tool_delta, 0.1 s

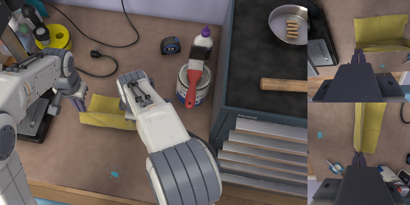R -63 822 360, -4 99 13, 18 -12 98, 2. L -233 821 393, 0 100 0, 98 0 -18, 2. Camera 924, -1 89 45, 100 1 0

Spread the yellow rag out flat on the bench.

R499483514498498500501 L484500516500500500502
